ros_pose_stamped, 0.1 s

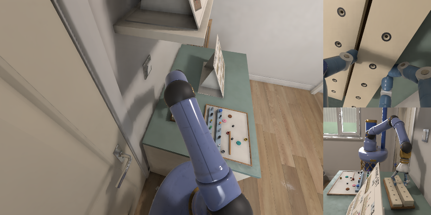R 617 235 52, 17 -7 -98, 10 99 -5, 41, tips 0 -38 146, 7 21 141, -8 23 141. Base. Camera 13 174 781, 57 17 -80, 28 -96 0
pose: {position: {x: 0.6167, y: 0.2347, z: 0.0524}, orientation: {x: 0.049, y: 0.995, z: -0.029, w: 0.085}}
gripper: {position: 0.0405}
thumb: {thumb_x: 0.0000, thumb_y: -0.0376, thumb_z: 0.1460}
index: {index_x: 0.0075, index_y: 0.0212, index_z: 0.1406}
middle: {middle_x: -0.0078, middle_y: 0.0235, middle_z: 0.1408}
base: {forward: 0.0000, left: 0.0000, turn_left: 0.000}

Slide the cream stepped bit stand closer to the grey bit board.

pose: {position: {x: 0.6062, y: 0.2271, z: 0.0539}, orientation: {x: 0.058, y: 0.995, z: -0.030, w: 0.081}}
gripper: {position: 0.0259}
thumb: {thumb_x: 0.0000, thumb_y: -0.0087, thumb_z: 0.1351}
index: {index_x: -0.0016, index_y: -0.0016, index_z: 0.1301}
middle: {middle_x: 0.0023, middle_y: -0.0015, middle_z: 0.1302}
